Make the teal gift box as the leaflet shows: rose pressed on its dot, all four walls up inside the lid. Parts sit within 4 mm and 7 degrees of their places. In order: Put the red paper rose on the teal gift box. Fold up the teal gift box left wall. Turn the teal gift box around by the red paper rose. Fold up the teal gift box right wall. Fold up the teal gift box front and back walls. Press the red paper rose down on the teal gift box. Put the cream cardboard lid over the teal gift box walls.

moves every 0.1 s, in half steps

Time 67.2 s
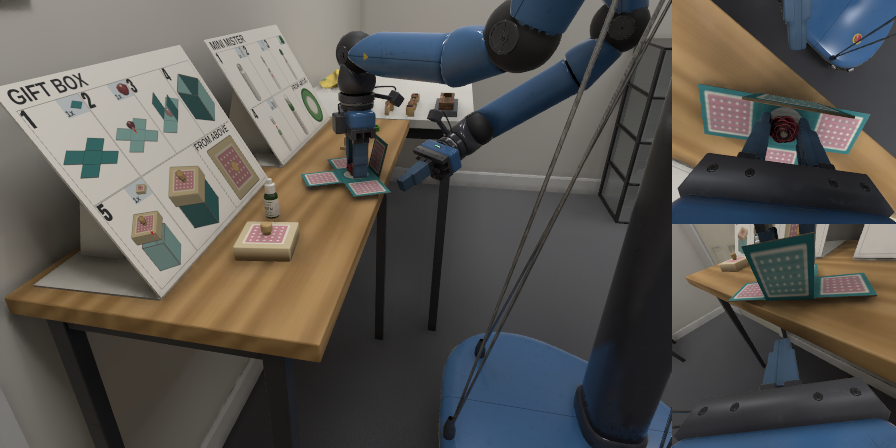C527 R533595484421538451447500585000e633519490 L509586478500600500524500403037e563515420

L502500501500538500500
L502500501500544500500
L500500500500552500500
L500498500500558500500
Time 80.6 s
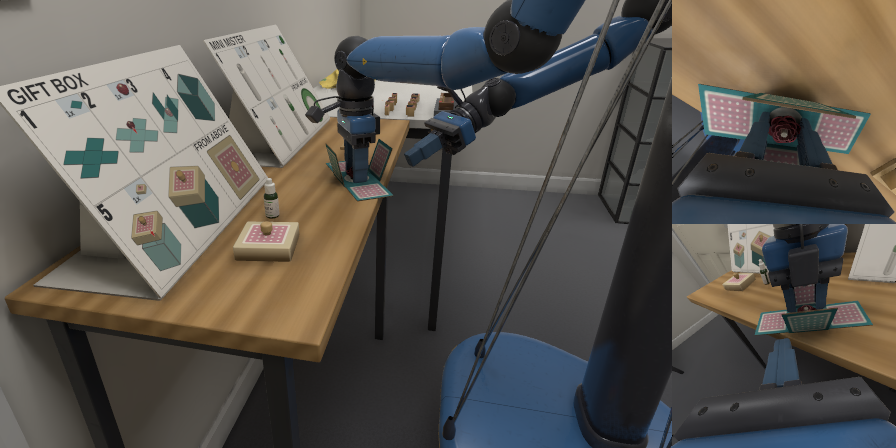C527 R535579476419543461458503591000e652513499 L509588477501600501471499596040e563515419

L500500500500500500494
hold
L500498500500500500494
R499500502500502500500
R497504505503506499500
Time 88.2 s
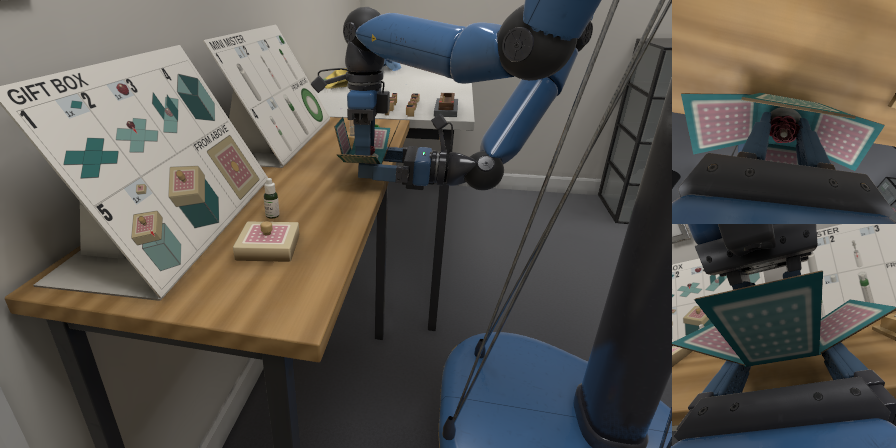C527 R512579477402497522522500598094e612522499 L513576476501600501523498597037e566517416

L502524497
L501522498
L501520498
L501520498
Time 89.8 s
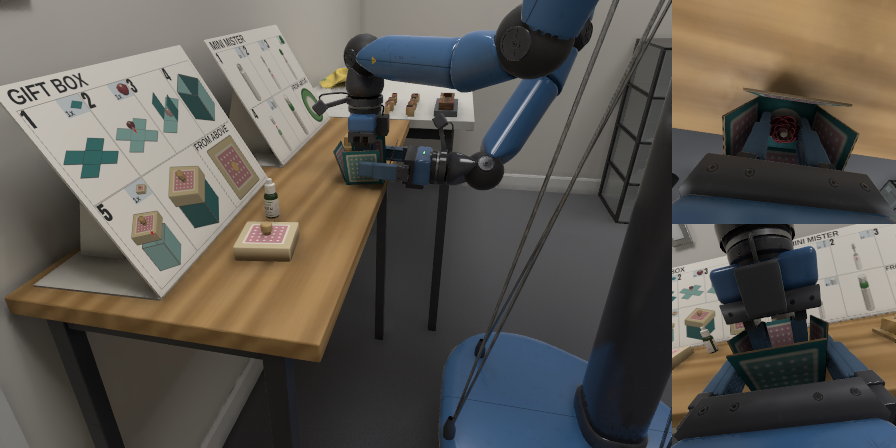C527 R512578477403496522522500598094e612522499 L514587476501600501523499597037e566517417

L500502500
hold
L500502500
L500504500
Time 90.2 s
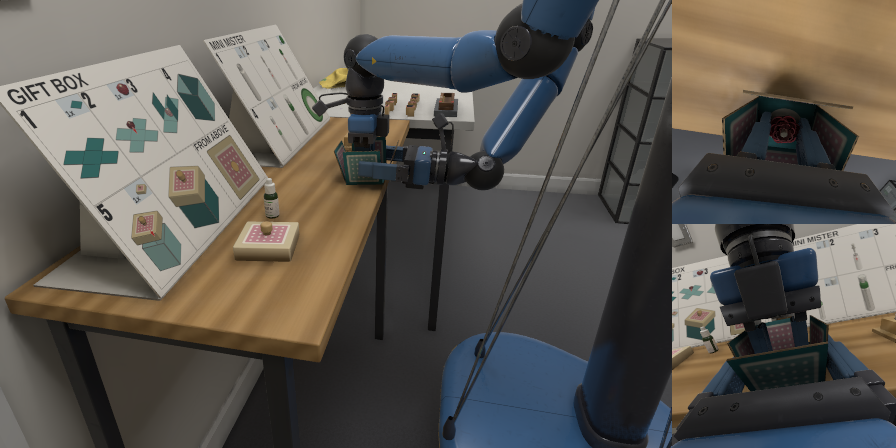C527 R512578477403496522522500598094e612522499 L514587476501600501523499597037e566517417

hold
L500502500
hold
hold
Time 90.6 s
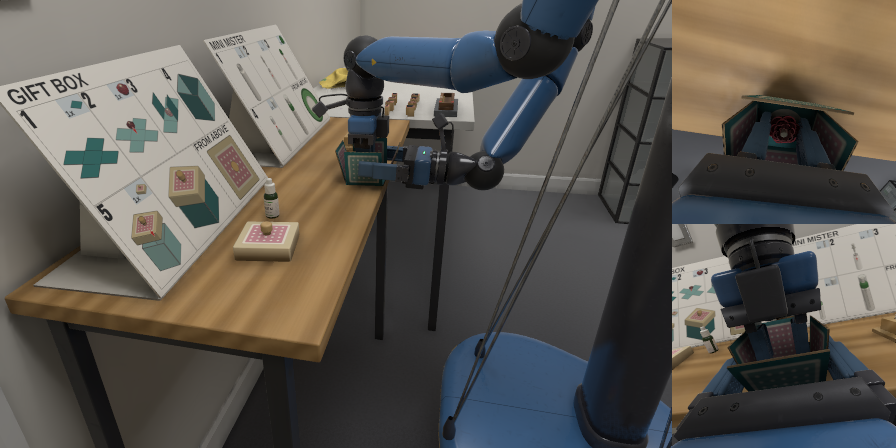C527 R512578477403496522522500598094e612522499 L514587476501600501523499597037e566517417

hold
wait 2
L500498500
L500496500
L500492500
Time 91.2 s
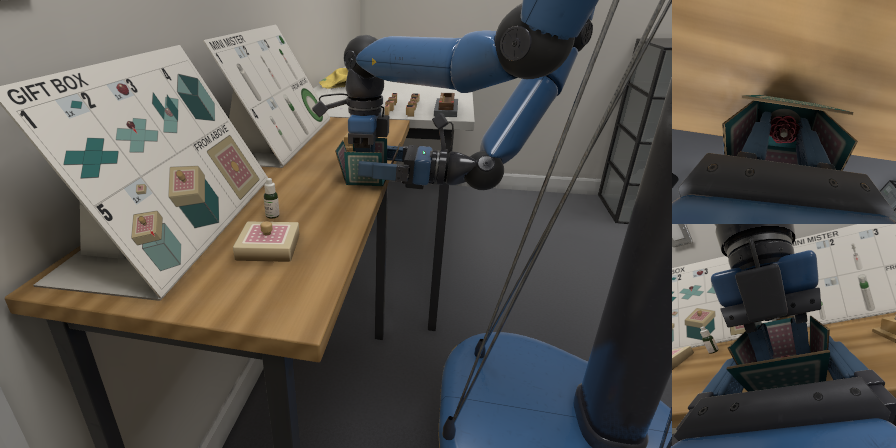C527 R512578477403496522522500598094e612522499 L514587476501600501523499597037e566517417

L500488500
L503486499
L503486499500498500500
L502488501
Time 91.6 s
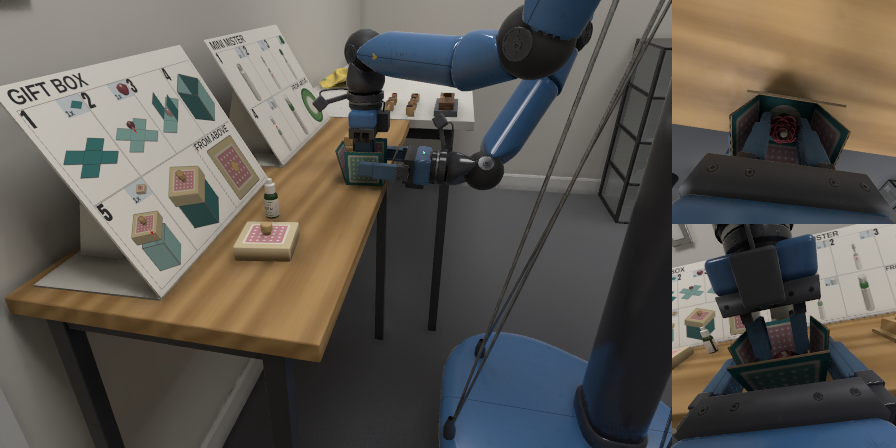C527 R512578477403496522522500598094e612522499 L514584476501600501522499597037e566517416

L503490499498498499500
hold
L500496500500498500500
hold
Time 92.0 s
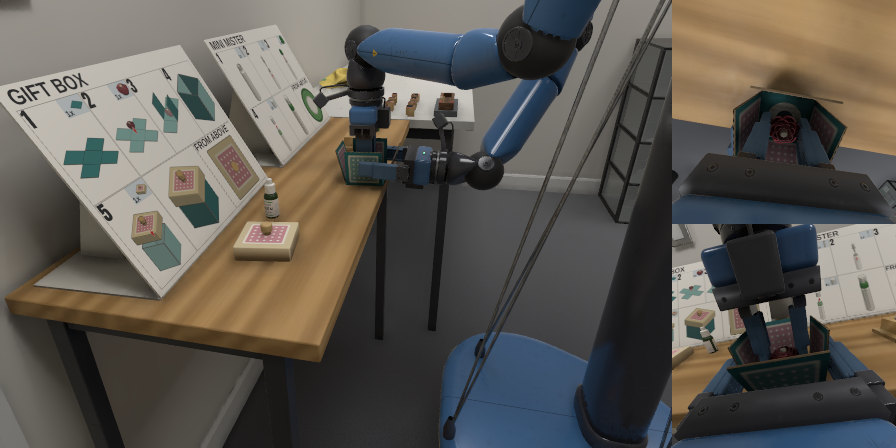C527 R512578477403496522522500598094e612522499 L514583476501600500521499598037e566517416

hold
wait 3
L500504500
L500510500
L500512500
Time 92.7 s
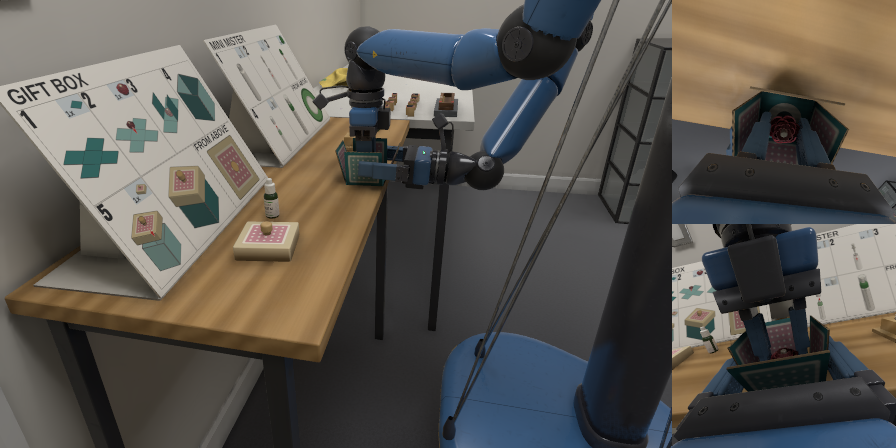C527 R512578477403496522522500598094e612522499 L514584476502600500521499598037e566517416

L500512500
L500512500
L500510500
L500506500
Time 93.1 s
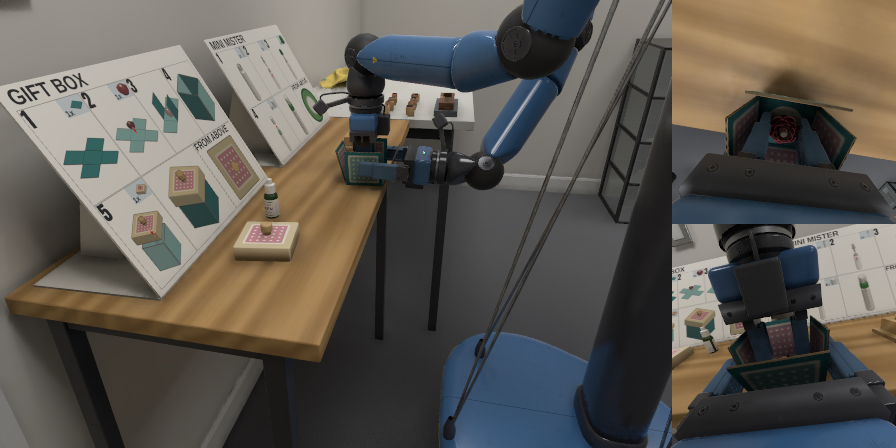C527 R512578477403496522522500598094e612522499 L514587476501600501521499598037e566517417

L500504500
L500504500
L500504500
L500504500
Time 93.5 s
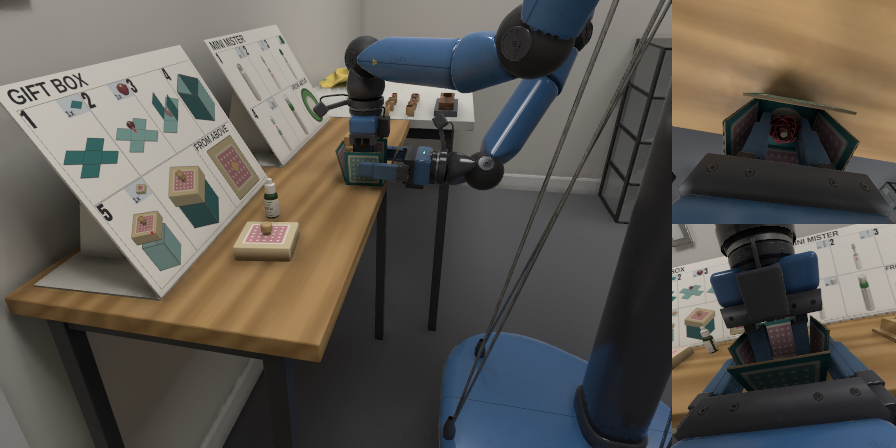C527 R512578477403496522522500598094e612522499 L514588476501600501521499598037e566517417

L502504501
L502506501
L501508498
L501508498
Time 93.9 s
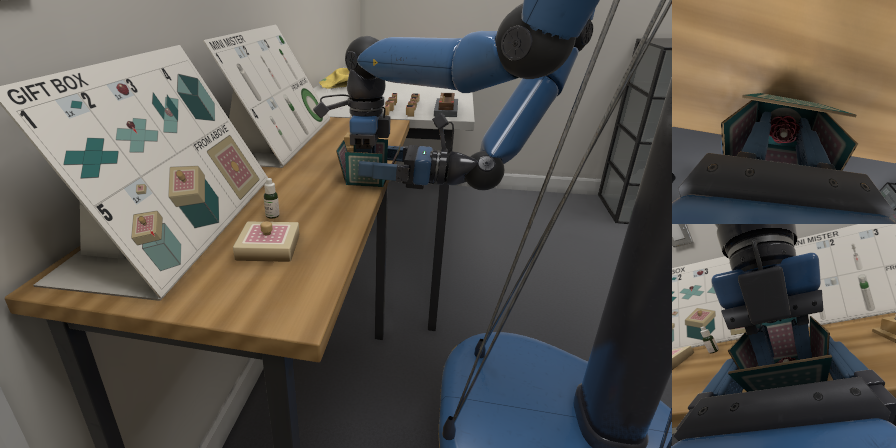C527 R512578476403496522522500598094e612522499 L514588476501600501521499598037e566517417

L501510498
hold
hold
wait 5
L503506499
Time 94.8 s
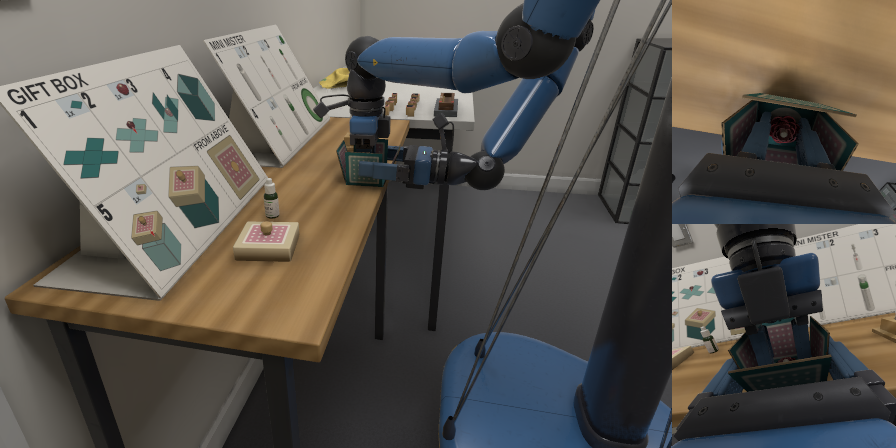C527 R513578477403496522522500598094e612522499 L514588476501600501521499598037e566517417

L503504499
L503502499
L503500499
L500498500
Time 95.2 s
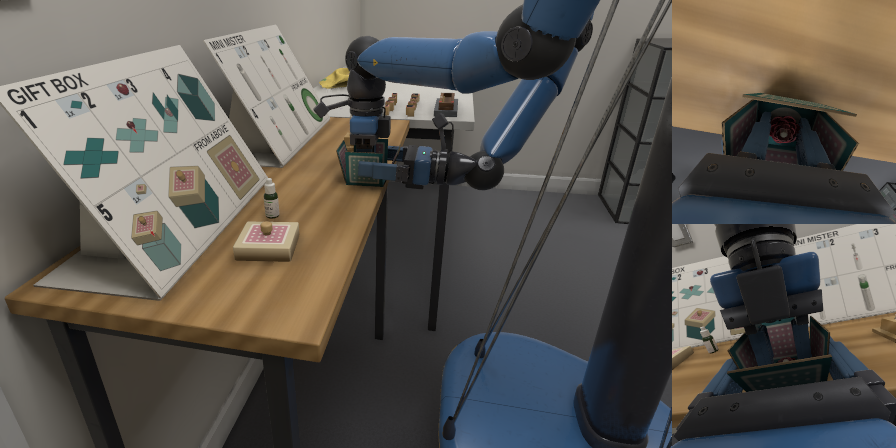C527 R512578477403496522522500598094e612522499 L514588476501600501521499598037e566517417

L500496500
L500494500
hold
L500498500
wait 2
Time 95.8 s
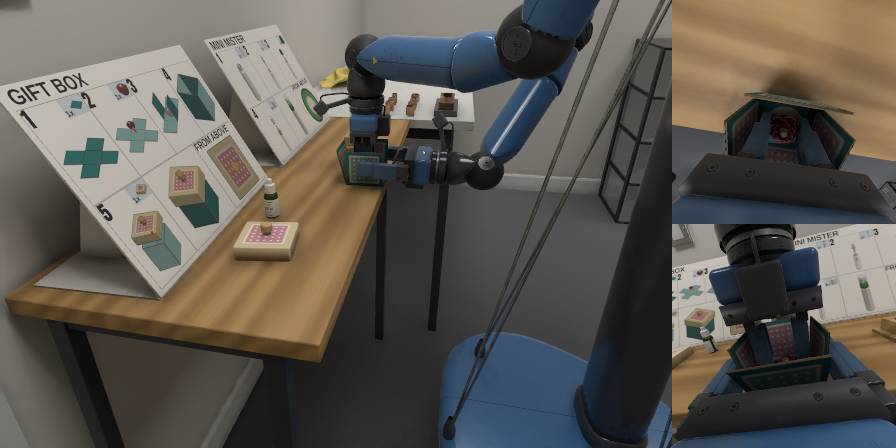C527 R512578477403496522522500598094e612522499 L514587476501600501521499598037e566517417

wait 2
L500502500
L500504500
L500504500
L500504500
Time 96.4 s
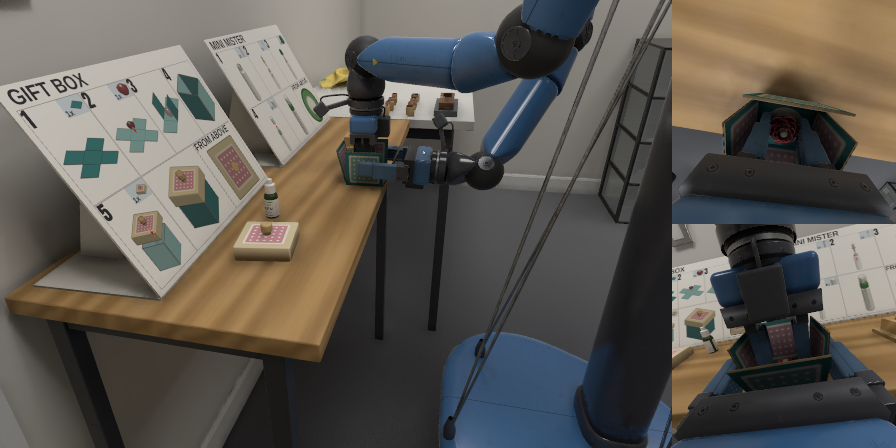C527 R512578477403496522522500598094e612522499 L514588476502600500521499598037e566517417

hold
L500502500500500500514
L500502500500500500508
hold
hold
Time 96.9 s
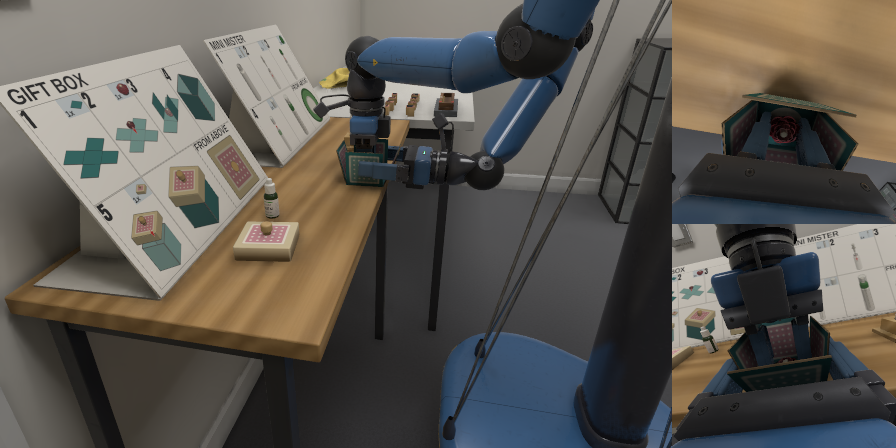C527 R512578477403496522522500598094e612522499 L514588476501600501521499598039e566517417

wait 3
L500500500
L500498500
L500496500
L500496500
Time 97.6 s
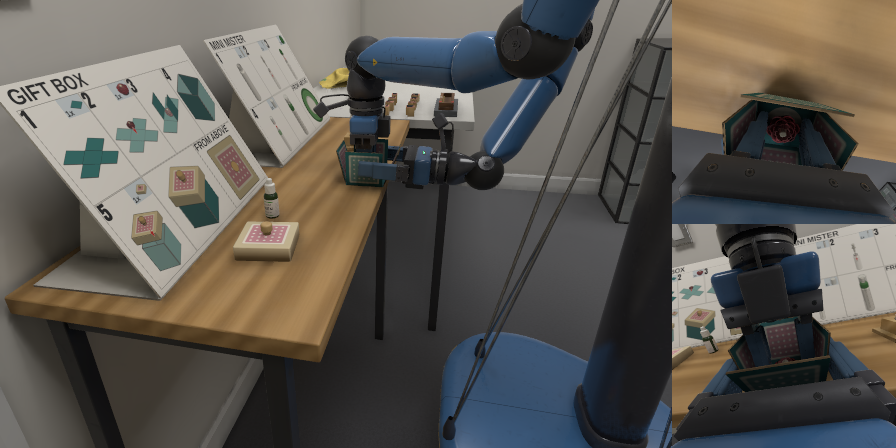C527 R512578477403496522522500598094e612522499 L514588476501600500521499598045e566517417

hold
L500498500
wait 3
L500498500
L500496500
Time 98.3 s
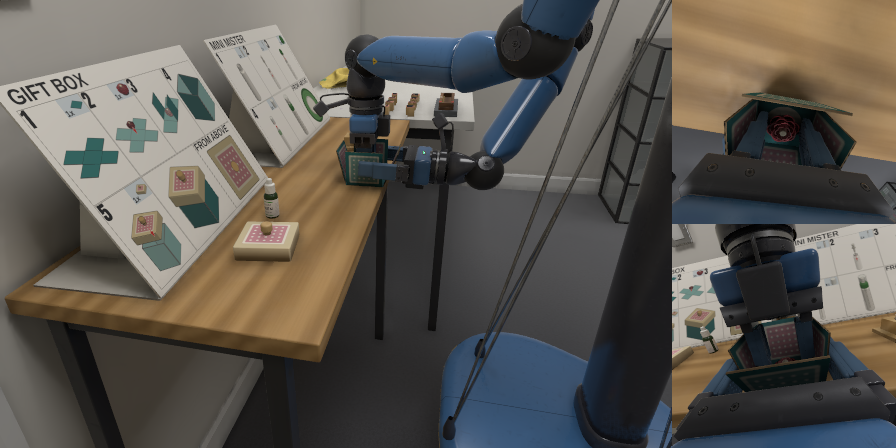C527 R512578477403496522522500598094e612522499 L514587476501600500521499598045e566517417

hold
hold
L500500500500500500494
hold
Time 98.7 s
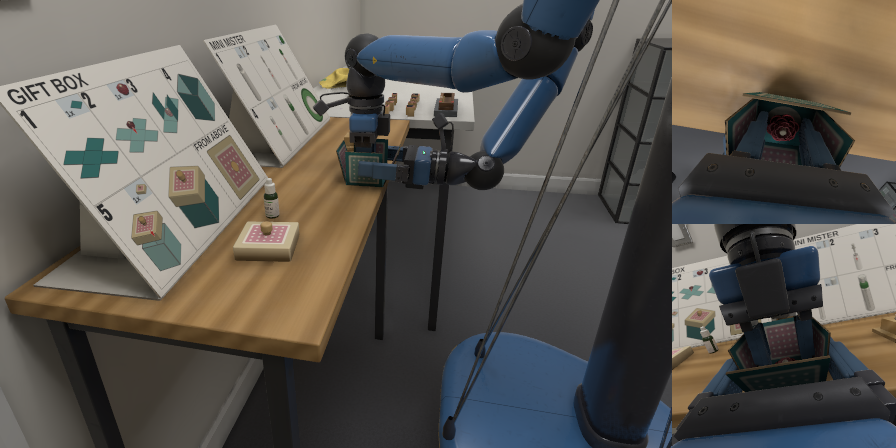C527 R512578477403496522522500598094e612522499 L514587476501600501521499598044e566517417

hold
L500498500500500500494
hold
hold
hold
L500500500500500500494
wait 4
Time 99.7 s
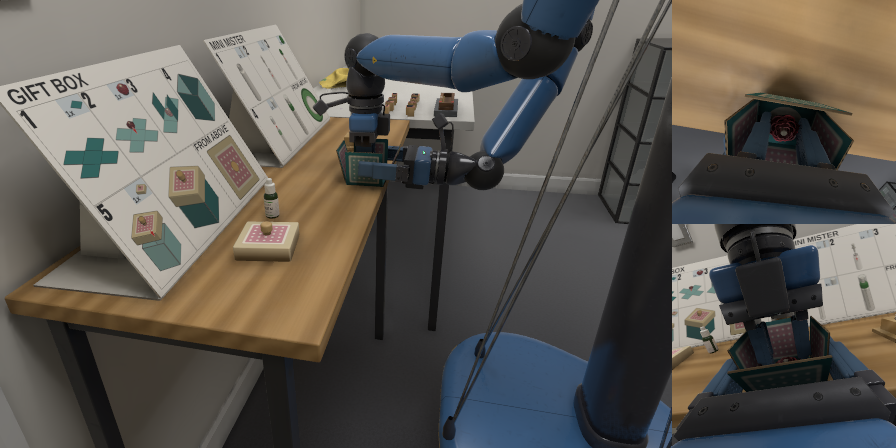C527 R512578477403496522522500598094e612522499 L514587476501600501521499598037e566517417

L501492498
L501484498
L500476500
L500474500
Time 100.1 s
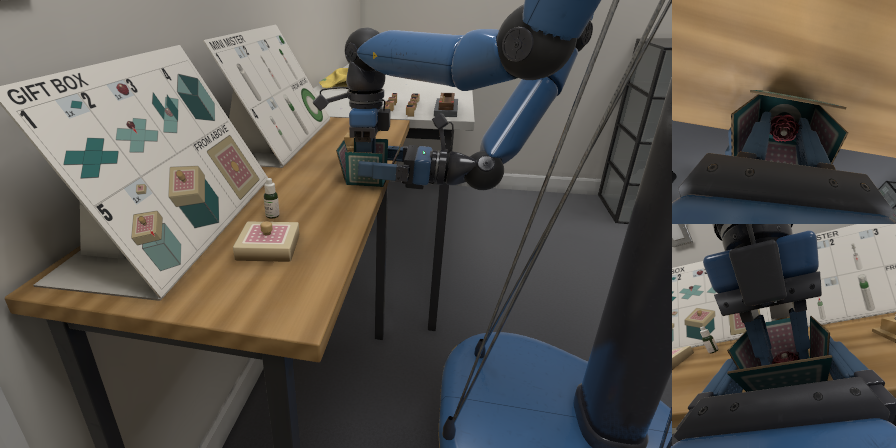C527 R512578477403496522522500598094e612522499 L514583476501600501521499598037e566517416

L500474500
L500474500
L500476500
L501482498
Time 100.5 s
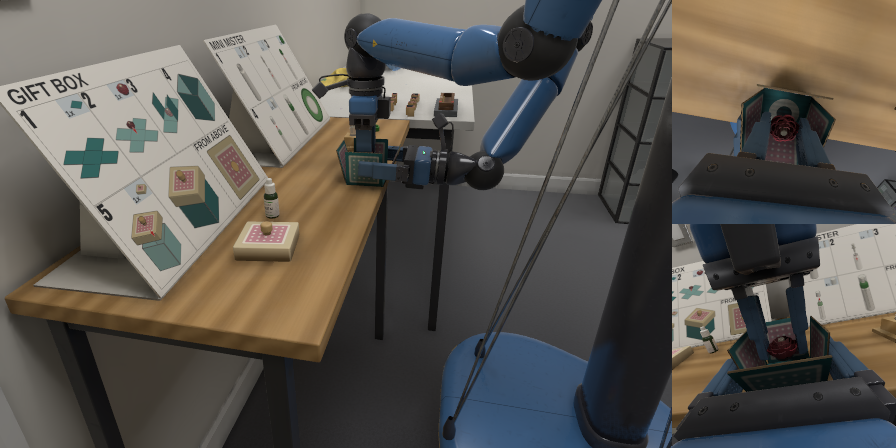C527 R512578477403496522522500598094e612522499 L514578476501600501521499598037e566517416

L500490500
L500496500
hold
hold
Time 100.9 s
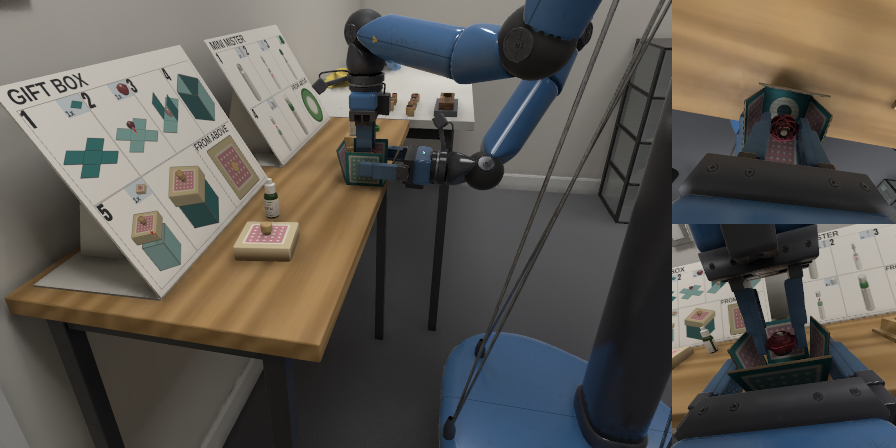C527 R512578477403496522522500598094e612522499 L514577476501600501521499598037e566517416

L500508500
L500516500
L502522501
L502524501
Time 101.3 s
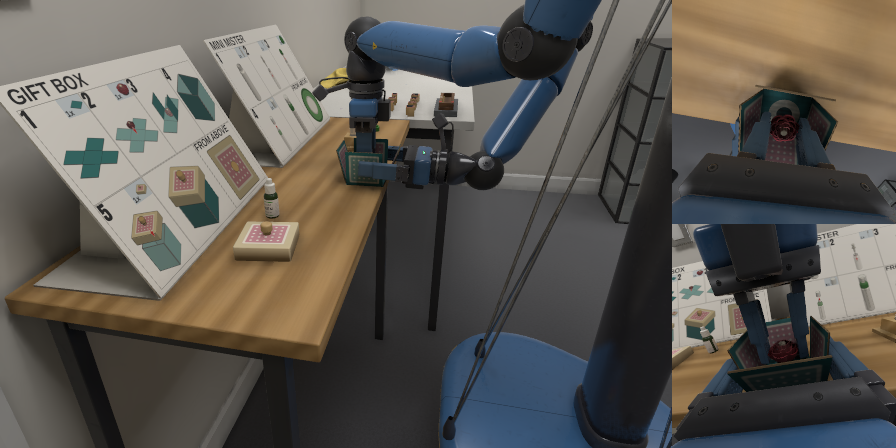C527 R512578477403496522522500598094e612522499 L514580476501600500521499598037e566517416

L501526498
L500526500
L500522500
L500516500
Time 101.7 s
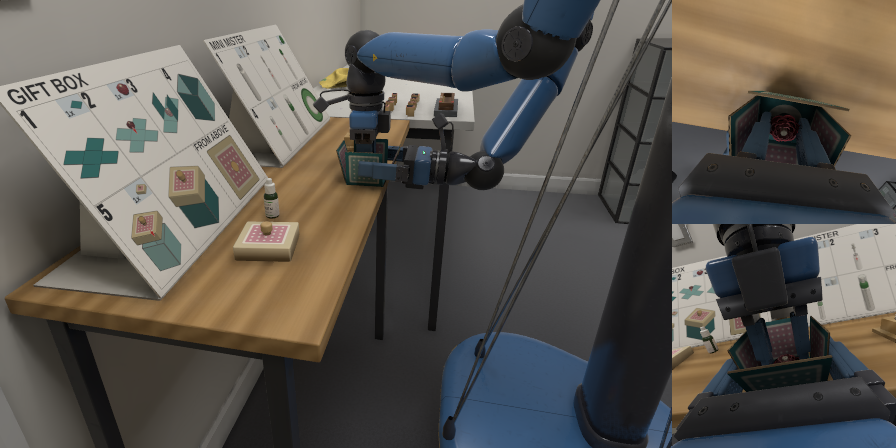C527 R512578477403496522522500598094e612522499 L514586476502600500521499598037e566517416

L500510500
L499506502
L502506501
L502508501
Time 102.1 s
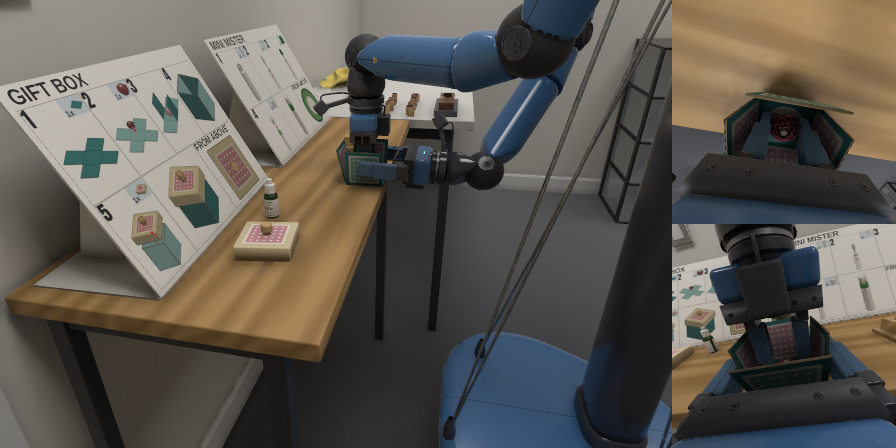C527 R512578476403496522522500598094e612522499 L514587476501600501521499598037e566517417

hold
L502510501
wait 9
L503508499
L503504499
L503502499
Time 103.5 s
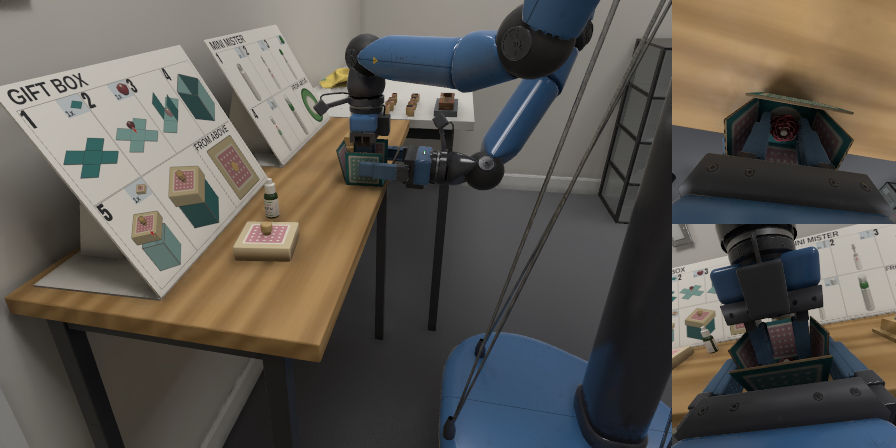C527 R512578477403496522522500598094e612522499 L514587476501600501521499598037e566517417

L503498499
L503496499
L500494500
hold
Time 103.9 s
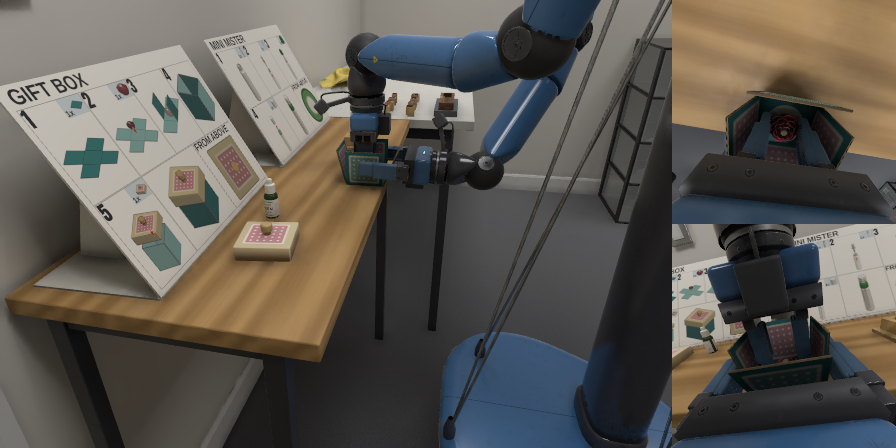C527 R512578477403496522522500598094e612522499 L514586476501600501521499598037e566517417

hold
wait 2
L500498500
hold
hold
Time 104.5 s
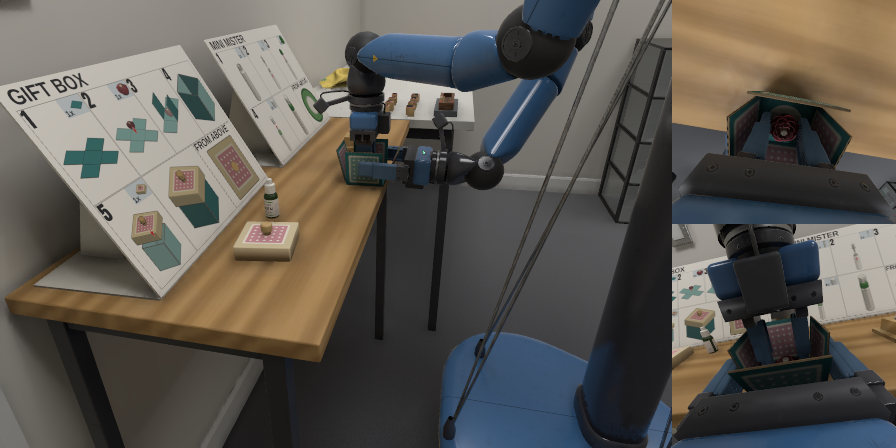C527 R512578477403496522522500598094e612522499 L514586476501600501521499598037e566517417

hold
L500492500500500500490
L500482500
L500474500
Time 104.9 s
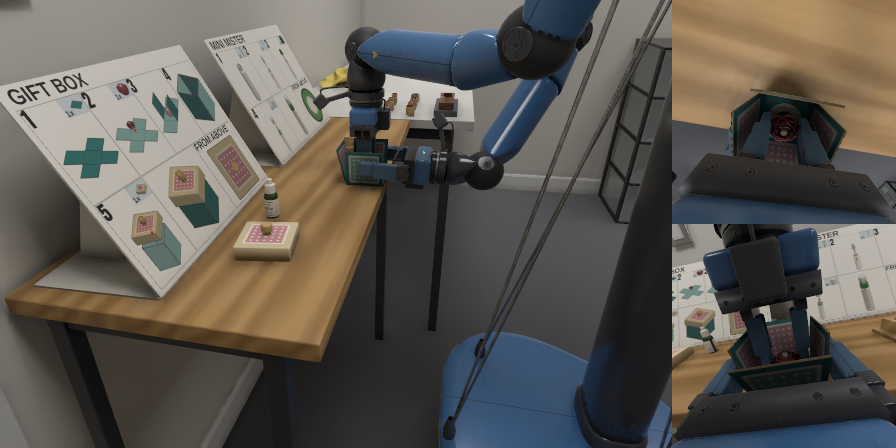C527 R512578477403496522522500598094e612522499 L514584476501600501521499598037e566517416

L501468498
L500468500
L500474500
L500486500
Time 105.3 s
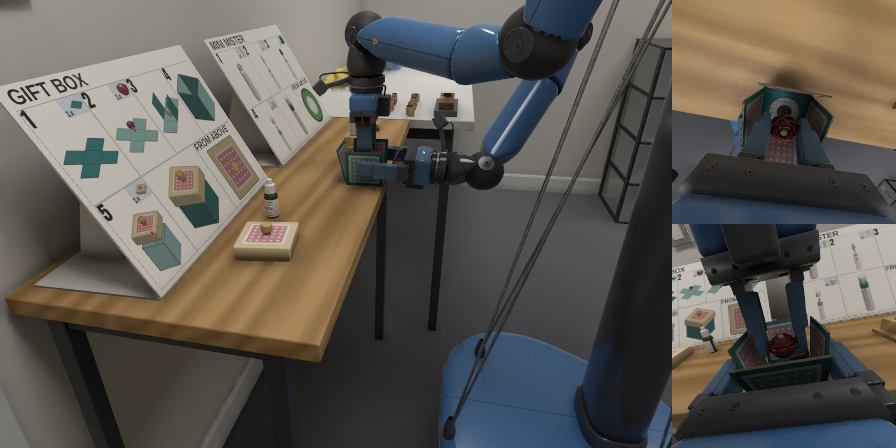C527 R512578477403496522522500598094e612522499 L514577476501600501521499598037e567517416

L500498500
L500508500
L500516500
L500524500
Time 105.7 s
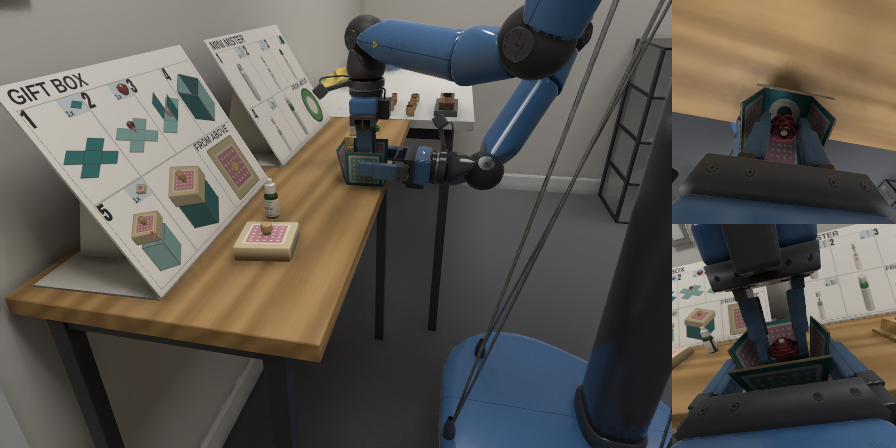C527 R512578477403496522522500598094e612522499 L514579476501600500521499598037e566517416

L500530500
L501528498
L502522501
L500516500
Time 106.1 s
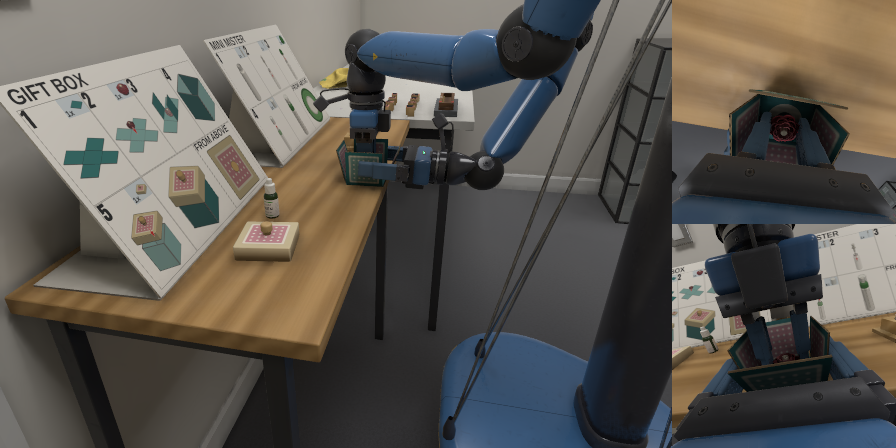C527 R512578477403496522522500598094e612522499 L514585476501600500521499598037e566517416

L501510498
L500508500
L500508500
L500508500
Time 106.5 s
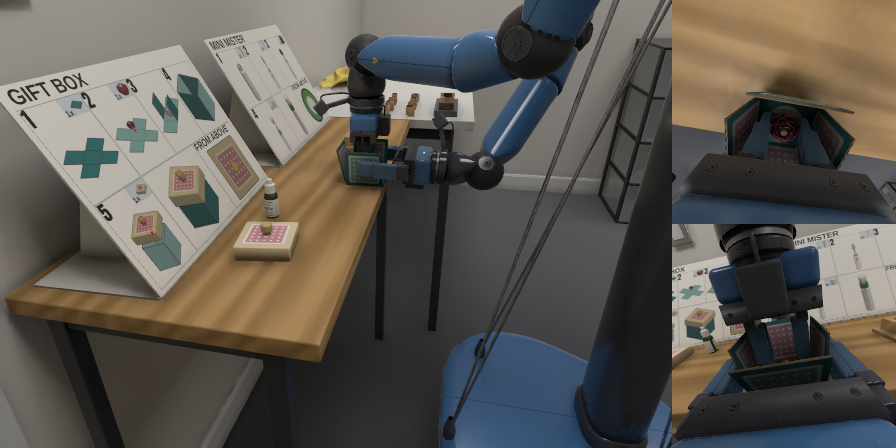C527 R512578477403496522522500598094e612522499 L514587476501600501521499598037e566517417

L501510498
L500512500
L500516500
L500518500
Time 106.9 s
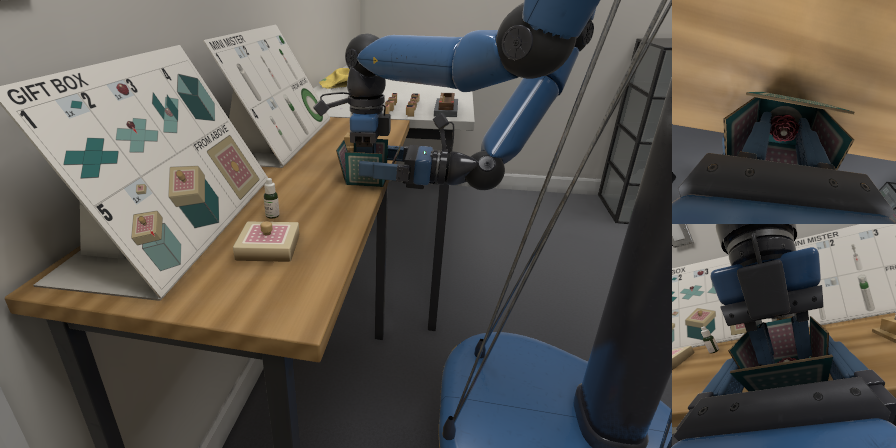C527 R513578476403496522522500598094e612522499 L514587476501600501521499598037e566517417

L500520500
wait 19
L500518500
L500516500
L500512500
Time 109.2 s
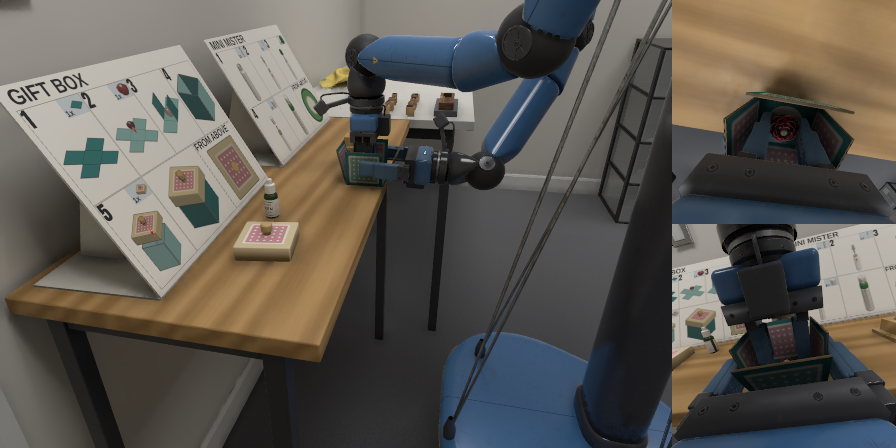C527 R513578476403496522522500598094e612522499 L514587476501600501521499598037e566517417

L500510500
L500506500
L500504500
hold
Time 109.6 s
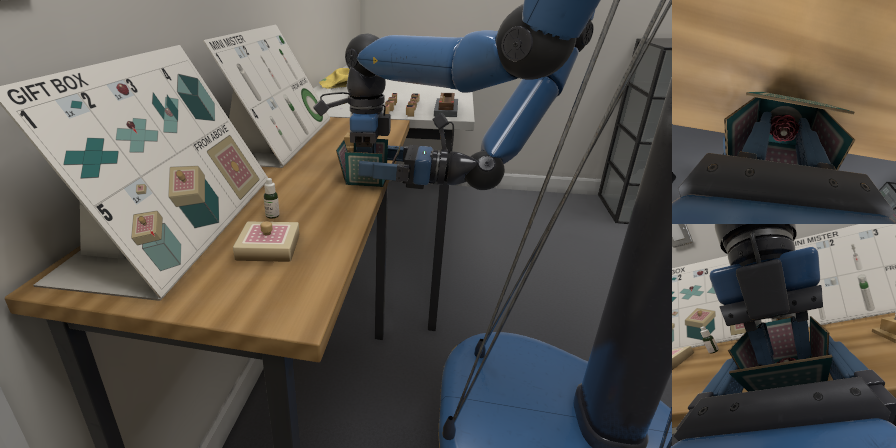C527 R513578477403496522522500598094e612522499 L514587476501600501521499598037e566517417

hold
hold
hold
hold
L500504500500500500509
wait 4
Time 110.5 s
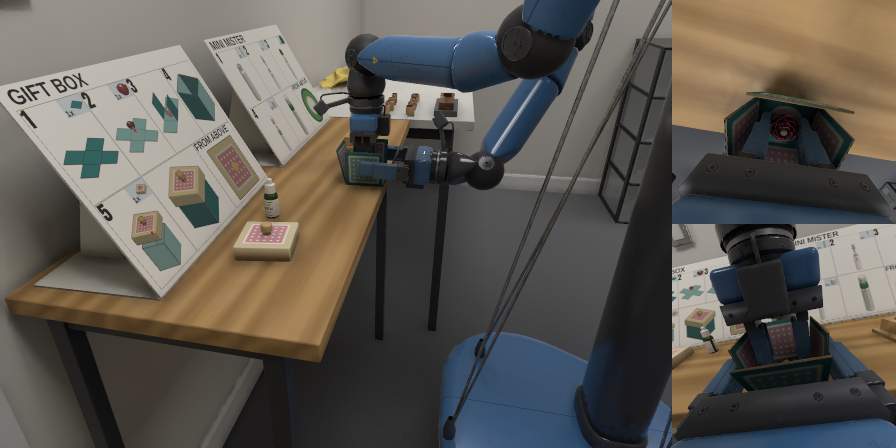C527 R512578477403496522522500598094e612522499 L514587476501600501521499598037e566517417

L500504500500500500509
L500504500500500500509
L500504500500500500509
L500504500500500500509
hold
L500502500500500500509
hold
L501500498
hold
L500498500
L500496500
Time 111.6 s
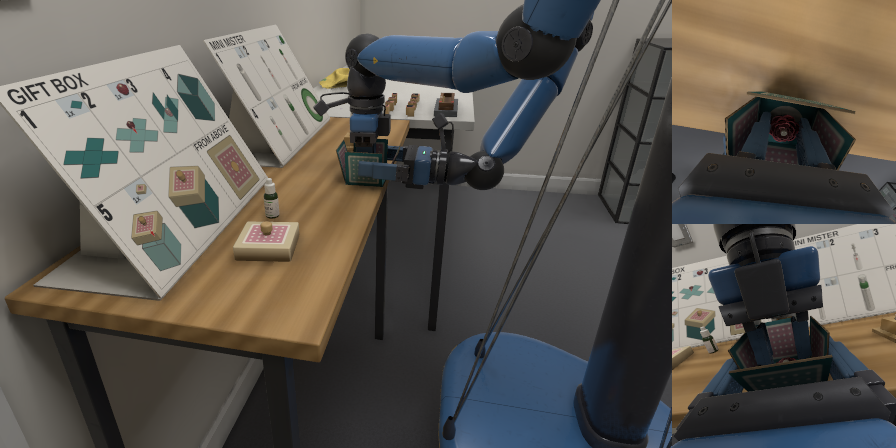C527 R512578477403496522522500598094e612522499 L514587476501600501521499598037e566517416

hold
L502498501
L502498501
L500498500
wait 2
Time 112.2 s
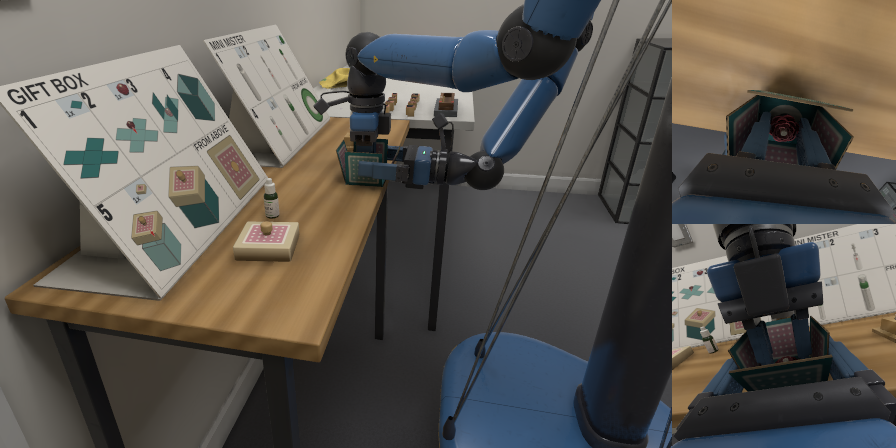C527 R512578477403496522522500598094e612522499 L514586476501600501521499598037e566517416

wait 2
L500496500500500500504
L500492500
L498484499
L498474499
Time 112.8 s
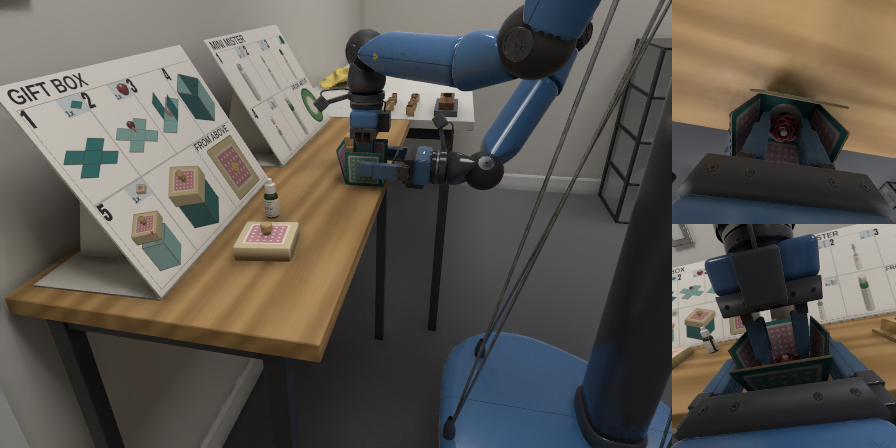C527 R512578477403496522522500598094e612522499 L514584476501600501521499598037e566517416

L500468500
L501468503
L502474501
L500482500
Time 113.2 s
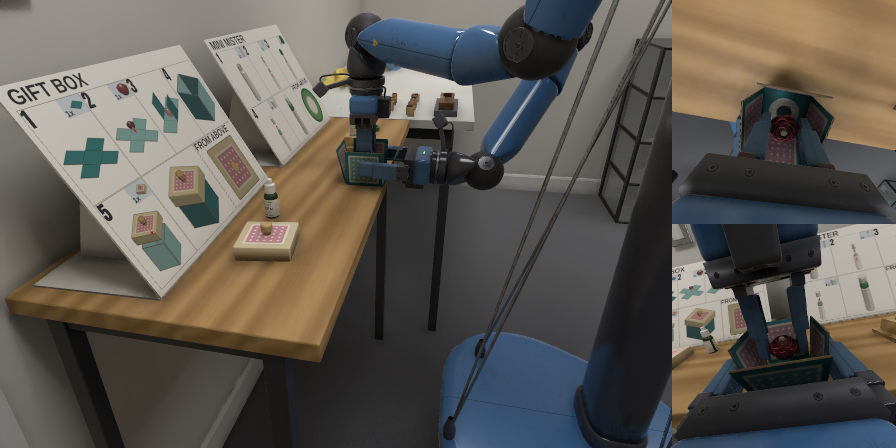C527 R512578477403496522522500598094e612522499 L514578476501600501521499598037e567517416

hold
L500498500
hold
hold
L498506499
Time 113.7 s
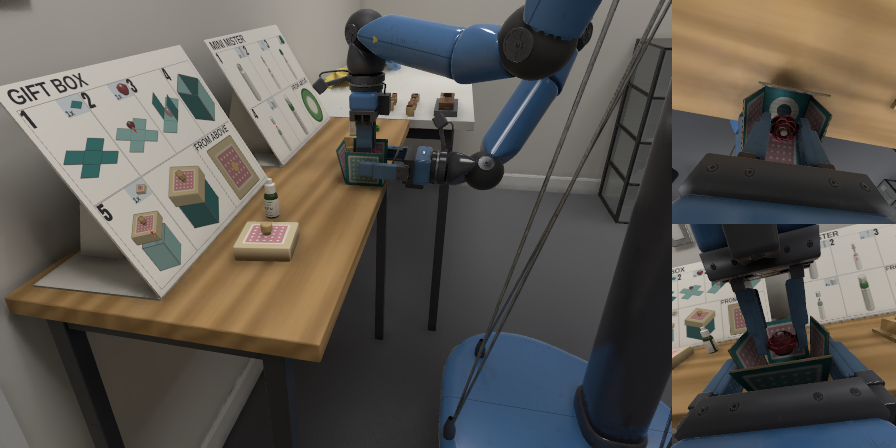C527 R512578477403496522522500598094e612522499 L514577476501600501521499598037e567517416

L498516499
L500524500
L499526502
L497526501
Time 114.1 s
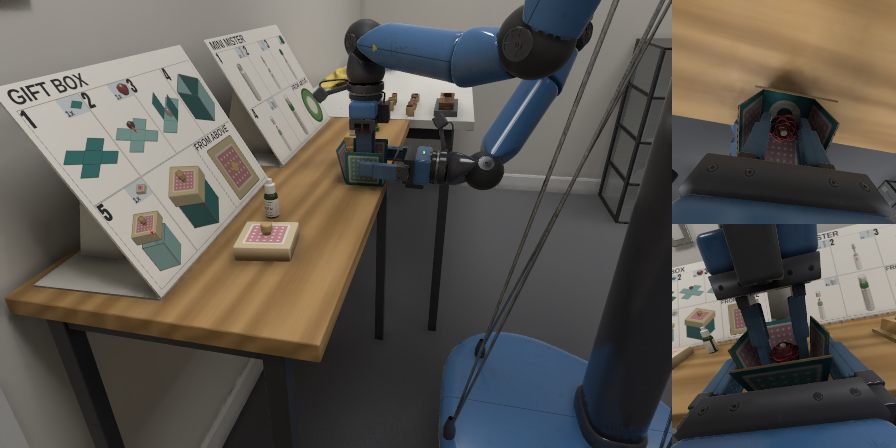C527 R512578477403496522522500598094e612522499 L514581476501600500521499598037e566517416

L498526499
L500522500
L500514500
L500508500
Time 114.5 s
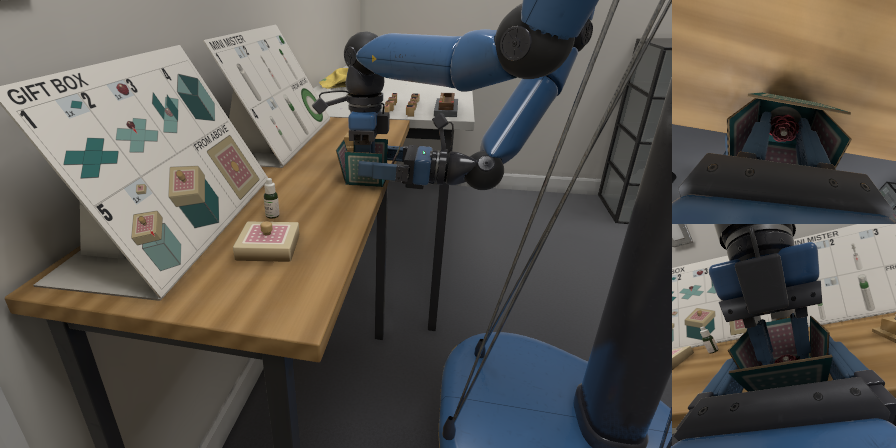C527 R512578477403496522522500598094e612522499 L514586476501600501521499598037e566517417

L501508498
L501508498
L501508498
L501510498
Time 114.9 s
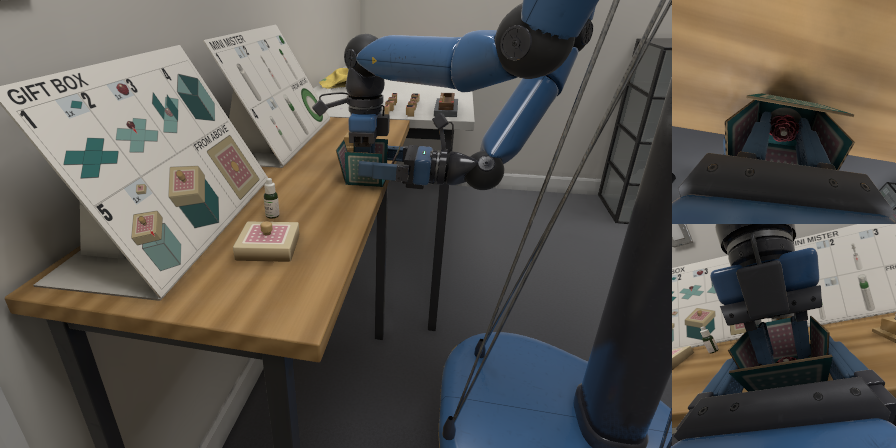C527 R512578477403496522522500598094e612522499 L514587476501600501521499598037e566517417

L501512498
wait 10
L501510498
L501508498
hold
L501506498
hold
hold
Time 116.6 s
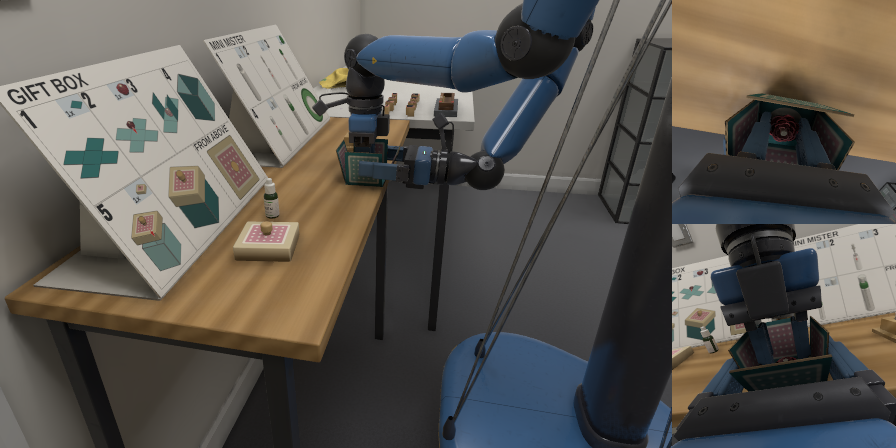C527 R513578477403496522522500598094e612522499 L514587476501600501521499598037e566517417

hold
L501506498500500500514
L501506498500500500507
R498500499
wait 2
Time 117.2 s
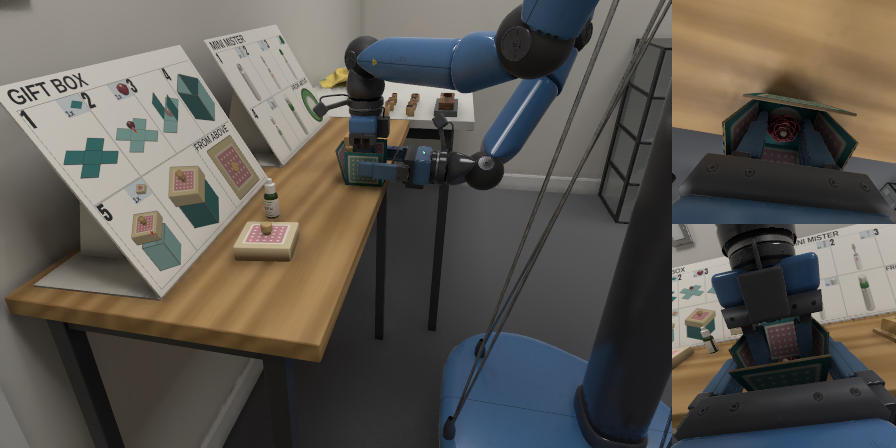C527 R512578476403496522522500598094e612522499 L514588476501600500521499598044e566517417

hold
hold
L502498501
hold
L500498500
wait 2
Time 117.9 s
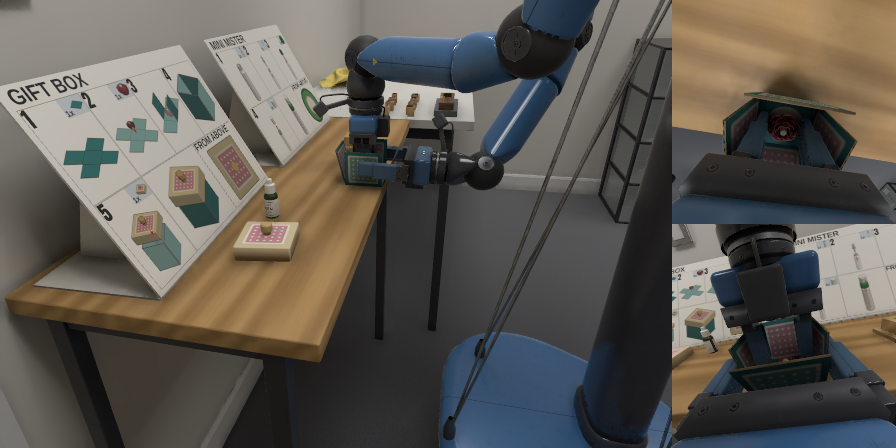C527 R512578476403496522522500598094e612522499 L514587476501600501521499598044e566517417

hold
L501500503
hold
L501498503
L501498503
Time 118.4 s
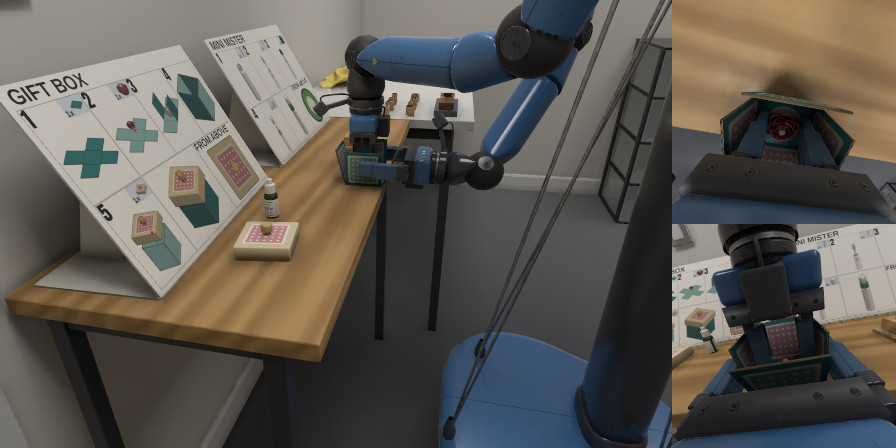C527 R512578476403496522522500598094e612522499 L514587477501600501521499598044e566517417

L500500504
L501500503
hold
L502500501
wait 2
